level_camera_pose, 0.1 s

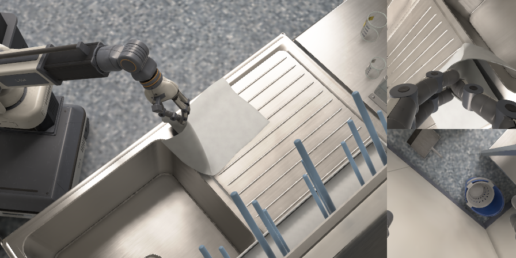R -846 1395 255, 0 100 0, 100 0 -9, 126, tips 0 -75 146, 12 74 147, -12 74 147. L -38 1272 614, 48 82 -31, -87 50 -4, 0, tips 0 9 145, 12 0 146, -12 -4 146. Camera 2418, 0 91 41, 100 0 0
R289849314500600500600500491126t500500500i500500500m500500500 L491818403548582469413550496000t500500500i500500500m500500500

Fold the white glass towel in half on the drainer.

R288849314 L495816397544583466410541484000t500495498i500503499m500506498
